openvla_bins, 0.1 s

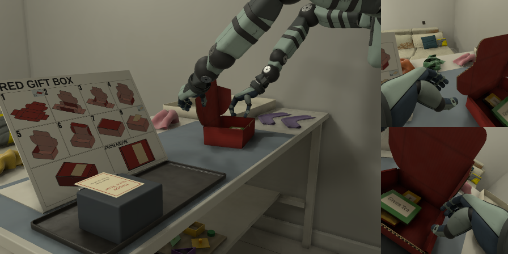R 191 -49 1360, -16 98 -12, -92 -11 38, 34, tips 13 15 104, 18 64 106, 4 58 101, -11 64 102. L 19 -75 1108, 33 55 77, 90 6 -43, 36, tips 12 -15 104, 17 -63 105, 3 -64 105, -10 -64 102. Base. Camera 1123, 1 -97 -23

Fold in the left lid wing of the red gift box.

128 128 128 128 128 128 118 128 128 128 128 128 128 128 128 128 128 128 128 130 132 137 128 128 128 114 128 128 128 128 128 128 128 128 128 128 128 128 128 128 128
